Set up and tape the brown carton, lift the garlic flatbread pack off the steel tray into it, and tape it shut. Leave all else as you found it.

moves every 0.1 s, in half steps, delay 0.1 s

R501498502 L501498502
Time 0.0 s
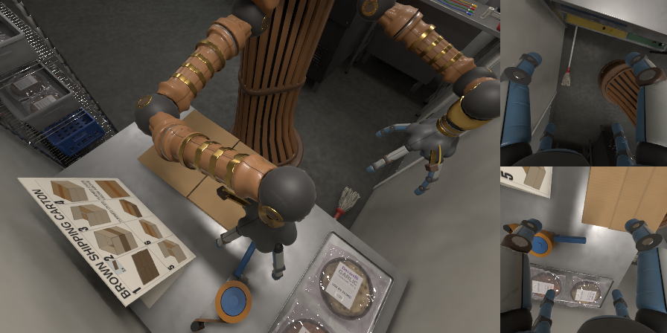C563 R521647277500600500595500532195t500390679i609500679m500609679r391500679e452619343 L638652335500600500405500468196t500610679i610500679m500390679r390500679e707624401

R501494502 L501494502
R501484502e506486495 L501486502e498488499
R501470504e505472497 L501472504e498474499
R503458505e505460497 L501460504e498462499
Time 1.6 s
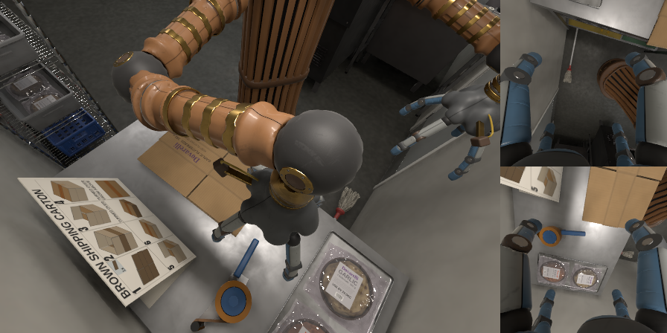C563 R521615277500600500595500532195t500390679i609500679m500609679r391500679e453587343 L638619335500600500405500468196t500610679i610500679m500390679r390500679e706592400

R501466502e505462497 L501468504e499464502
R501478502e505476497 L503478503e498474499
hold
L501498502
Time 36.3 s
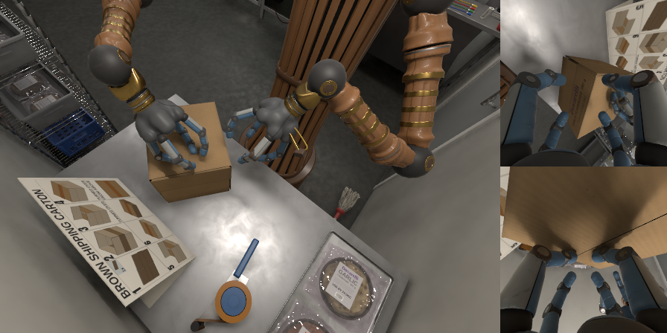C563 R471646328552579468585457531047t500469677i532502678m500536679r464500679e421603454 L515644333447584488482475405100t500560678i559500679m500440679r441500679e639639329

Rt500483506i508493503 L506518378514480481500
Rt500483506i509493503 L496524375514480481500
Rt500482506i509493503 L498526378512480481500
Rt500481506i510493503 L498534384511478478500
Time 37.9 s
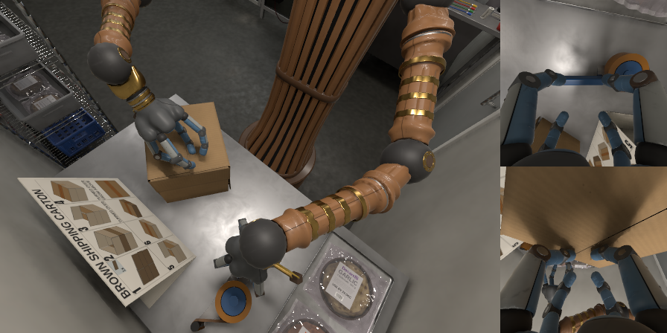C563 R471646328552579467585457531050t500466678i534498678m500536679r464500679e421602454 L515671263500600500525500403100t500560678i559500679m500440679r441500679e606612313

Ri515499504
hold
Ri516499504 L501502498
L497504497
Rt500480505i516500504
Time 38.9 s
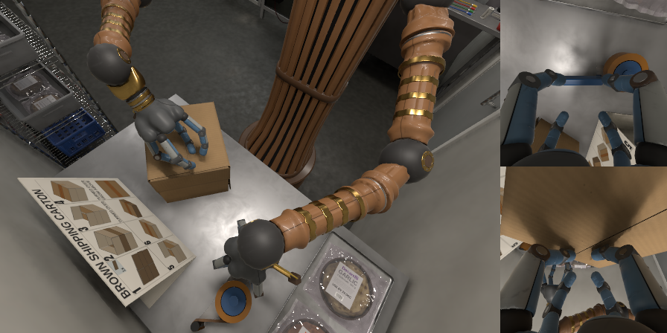C563 R471646328552579468585457531050t500466677i535499678m500536679r464500679e421602454 L515672263500600500525500403100t500560678i559500679m500440679r441500679e606612313

Re490464499
Re489454496
Ri517501506e489448495
Re492450491
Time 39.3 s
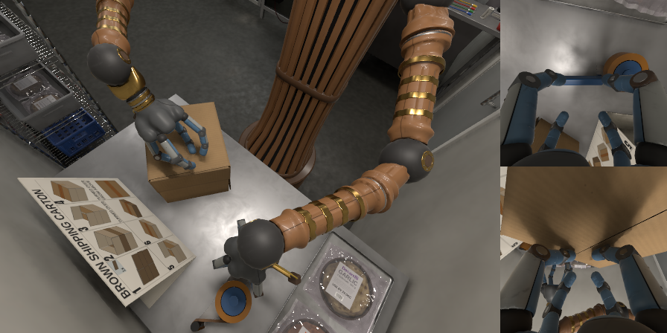C563 R471646328552579468585457532050t500466677i535500678m500536679r464500679e418589454 L515672263500600500525500403100t500560678i559500679m500440679r441500679e606612313

Ri518500506e495454490
Re497456489
Re499458489
Re501454484
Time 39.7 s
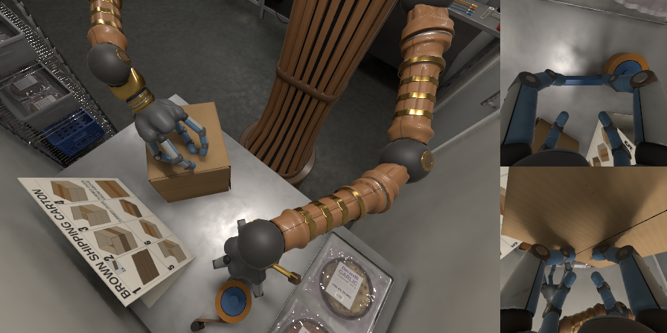C563 R471646328552579468585457532050t500466678i535500678m500536679r464500679e416576453 L515672263500600500525500403100t500560678i559500679m500440679r441500679e606611313

Re503458482 Le494496498
Re505462483 Le492490500
Re506464479
Re508464481
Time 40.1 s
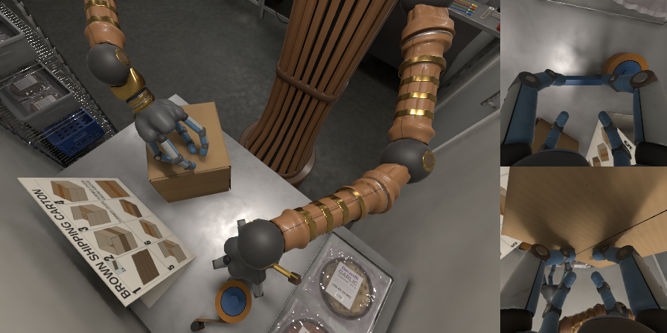C563 R471646328552579468585457531050t500466678i536501679m500536679r464500679e417563450 L515672263500600500525500403100t500560678i559500679m500440679r441500679e606611313

Re508476480
Rt500482507i517498506
hold
hold
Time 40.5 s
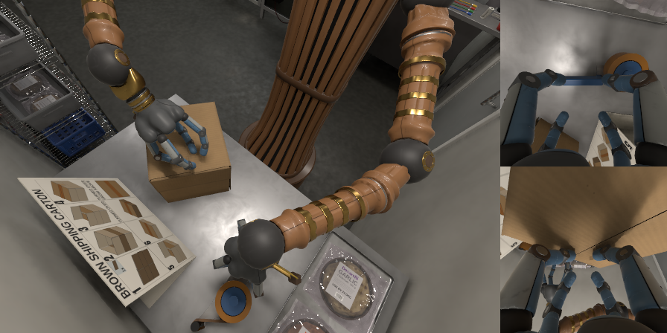C563 R471646328552579468585457531050t500466678i536501679m500536679r464500679e418557449 L515672262500600500525500403100t500560678i559500679m500440679r441500679e606611313

Rt500481506i517497505
Rt500481505
Ri517496505 L502506501t500497501i496500500m500504500r504500500
L502526499t500492501i491500500m500509500r509500500
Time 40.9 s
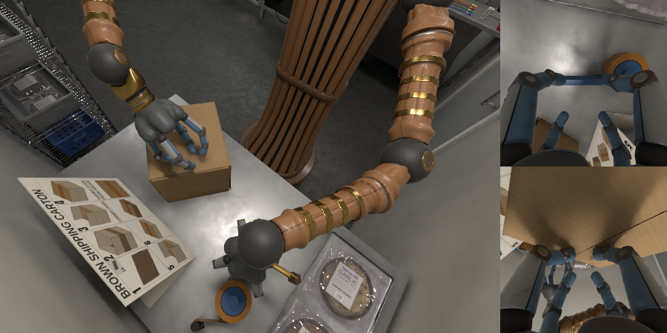C563 R471646328552579468585457531050t500466678i536501679m500536679r464500679e418557449 L515672263500600500525500403099t500559679i558500679m500441679r441500679e606612313

L502546499t500489500i487500500m500512500r512500500
L501554498t500487500i487500500m500512500r512500500
Rt500482505i517496505 L501552498t500498499i498500499m500502499r502500499
L500548500500502500500t500490497i487500496m500513496r513500496
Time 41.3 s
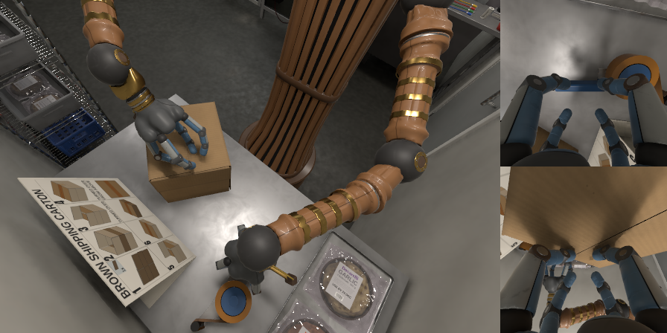C563 R471646328552579468585457531050t500466678i536501679m500536679r464500679e418557449 L515683262500600500525500403074t500546679i545500679m500453679r453500679e605616315

Ri517496504 L500546500t500497500i497500500m500503500r503500500
Ri517496504 L502542499m500503501r503500501
Rt500483505i517495504 L502536499t500501501i501500501m500499501r499500501
L502534501t500488496i482500494m500517494r517500494
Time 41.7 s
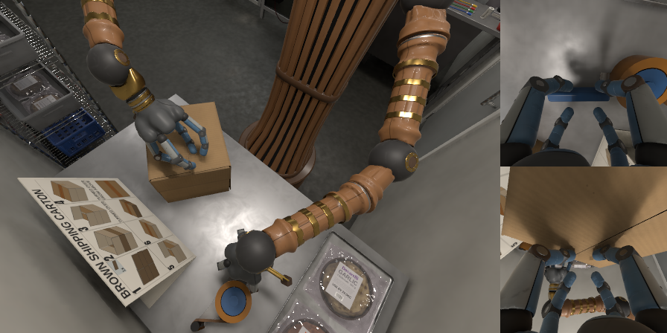C563 R471646328552579468585457531050t500466678i536501679m500536679r464500679e418557449 L515693262500600501524500403067t500543679i542500679m500457679r457500679e603619317

L501530502t500499500i500499500m500501500r501500500
L501516502t500494499i492500498m500508498r508500498
L502504501t500506502i510500503m500492503r492500503
Lm500495502
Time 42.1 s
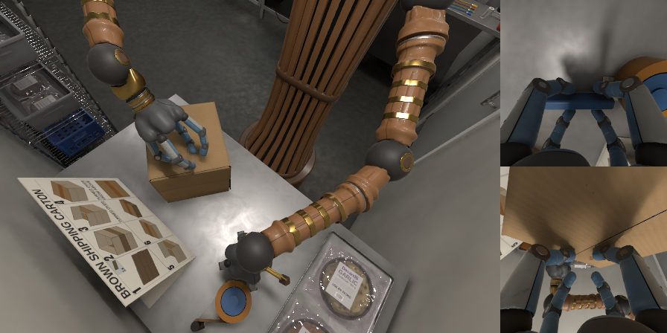C563 R471646328552579468585457531050t500466678i536501679m500536679r464500679e418557449 L515697262500600500524500403054t500538677i535500677m500464677r464500677e603621318

Ri517494505 Li507500502
Lr497500501
hold
Lt500495500i494500500m500506500r505500500
Rt500484505 Lt500489500i489500500m500511500r511500500
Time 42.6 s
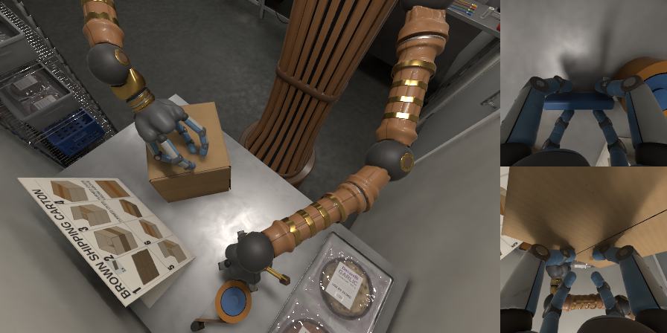C563 R471646328552579468585457531050t500466678i536501679m500536679r464500679e418557449 L515697262500600500524500403063t500541678i541500679m500459679r459500679e603621318

Lt500489500i488500500m500512500r511500500
Lt500489500i488500500m500512500r512500500
Ri517493505 Lt500489500i488500500m500512500r512500500
Lt500489500i493500500m500504500r511500500
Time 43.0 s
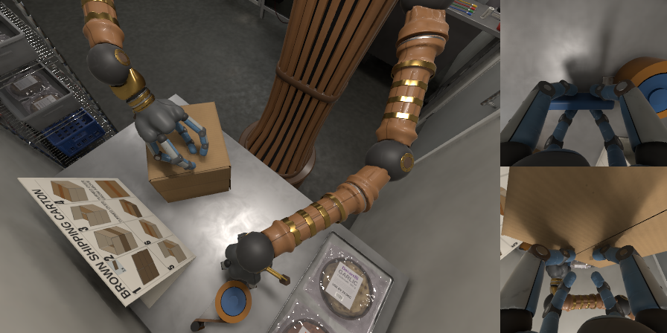C563 R471646328552579468585457531050t500466678i536501679m500536679r464500679e418557448 L515697262500600500524500403036t500527679i527500680m500472680r472500679e603621318

Lt500495497i490500494m500511494r509500495
Lt500489491i480499486m501522486r520501486
Lt500483487i472499480m501531479r529502479
Lt500482488i473497483m503528482r527503482
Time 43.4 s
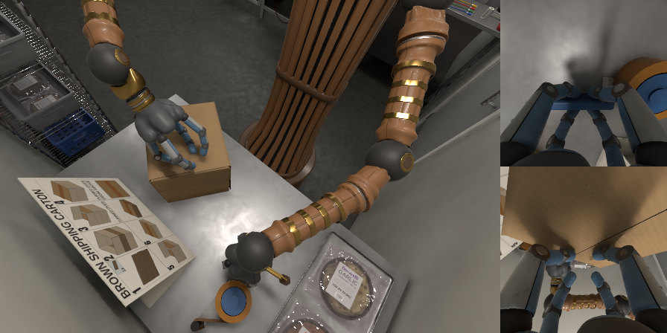C563 R471646328552579468585457531050t500466678i536501679m500536679r464500679e418557449 L515697262500600500524500403027t500525677i521504675m496478676r478496675e603621318

L500498500t500482489i476494486m506524485r523507486
Lt500480487i474492483m508526483r526508483
Rt500485506i516493505 Lt500477486i471492480m508530480r529509480
Lm509530480r529510480
Ri516492505 Li471491480r529511480
Lt500477485i471490480m510530480
Lr529512480
Rt500485505
Li471489480m511529480r529514480
L499496502
Lt499477485i471488480m512529480r529515480e496492499
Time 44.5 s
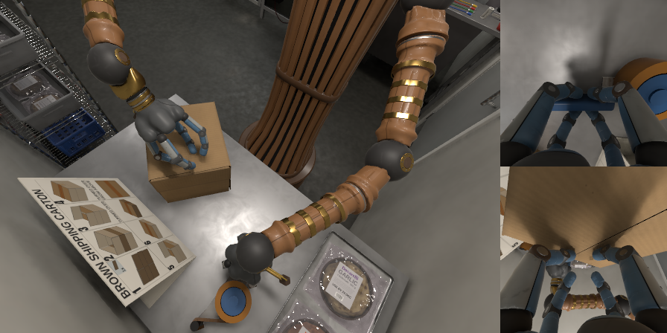C563 R471646328552579468585457531050t500466678i536501679m500536679r464500679e418557449 L515697262500600500525500403025t500524676i520504675m495479675r479496675e603621318

Ri516491505
Lt499476485i470487480m513529481r529517480
hold
L502494501t499476484i470485479m514529480r529518479
L502476501t499476484r529519479
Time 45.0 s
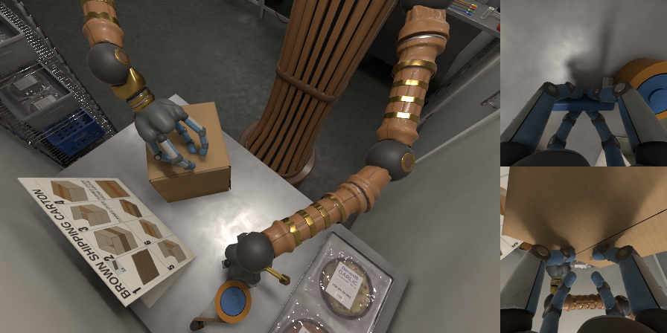C563 R471646328552579468585457531050t500466678i536501679m500536679r464500679e418557449 L515697262500600501524500403025t500524676i520504675m495479675r479496675e603620318

L500452500
L500430500t499476484i470484479m515529481r529520480
Rt500485504 L499418504498500501500t499475484i471483479m516528481r529521479
Ri516490504 L500420515497500503500t499475484e519478487
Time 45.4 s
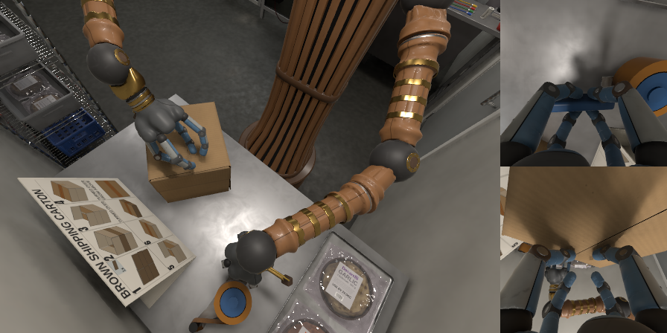C563 R471646328552579468585457531050t500466678i536501679m500536679r464500679e418557449 L515685262500600501524501403025t500524676i520504674m495480675r479496675e605616315

L499428531496500507500t499475483i470482479m517528481r529522478e530490490
L498432554494500513500t499475483e542510498
Rt500486505 L495428570493500517500t499475483i470481479m518528481r529523478e547520504
L496422582493500517500t498475483e544520505
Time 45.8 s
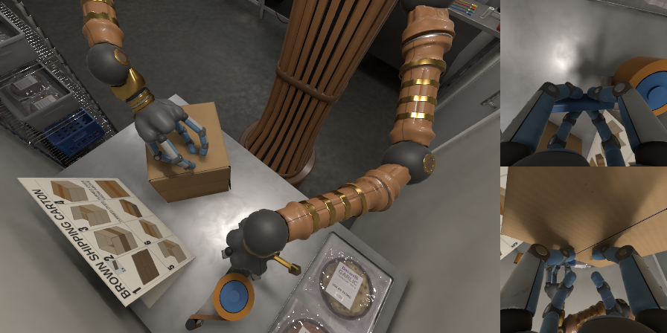C563 R471646328552579468585457531051t500465678i536500679m500536679r464500679e418557449 L514669271493600498525499403025t500524676i520504674m495480675r478497675e615617315

Rt500487505 L496418589494500519500t498475483m519528481
L495418592494500519500t498475483i471480479
L491418591494500521500t498475483m520528481e532498499
L482424593493498523500t498475482i471479479e529488494
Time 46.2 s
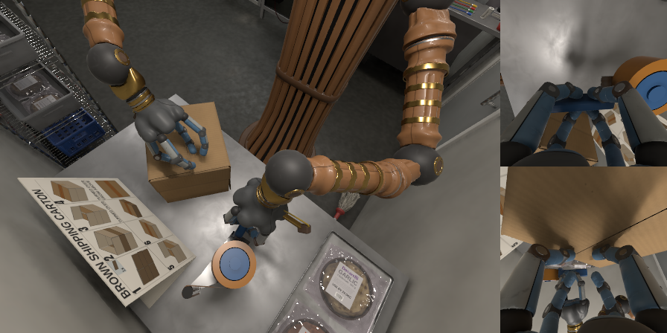C563 R471646328552579468585457531051t500465678i536500679m500536679r464500679e418557449 L513651290479598493525498403025t500524676i520504674m495480675r478497675e623620316

L473430594492496525500t498475482m521528480e512504502
L463434600494496527500t498475483e493518508
Rt500488505 L459436598494496527500t498475483i472478479m522528480e483520509
Ri515492505 L458438596493496529500t498475483e476520511
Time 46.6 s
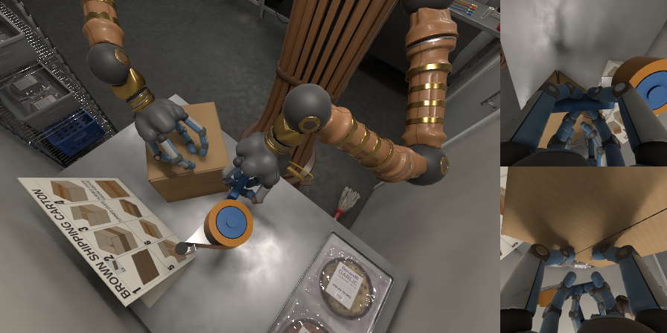C563 R471646328552579468585457531051t500465678i536500679m500536679r464500679e418557448 L506636311461591486529498404025t500524676i520504674m495479675r478497675e623622317

L458438596493494529500t498475483e469518511
L458438596493494529500t498475483i472477479m523528480e461516511
Ri515491504 L458438596493494531500t498475483e455514511
L458440596493494531500t498475483m524529479e448510511
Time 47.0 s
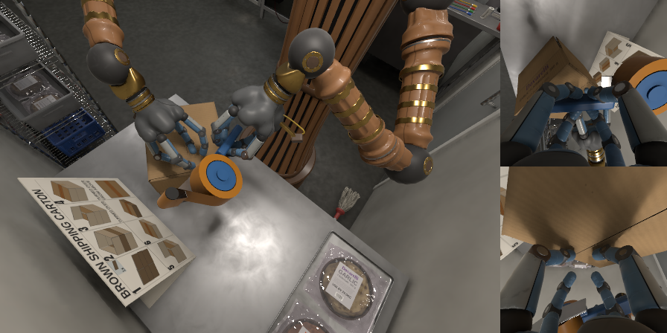C563 R471646328552579468585457531050t500466678i536500679m500536679r464500679e418557448 L495622333443580480534501406025t500524676i520504674m495479675r478497675e614625319

L457440598493496529500t498475483
L457440598493496529500t498475483
L458440596494496532500t498475483i472477480
L459442594494496532500t497475483
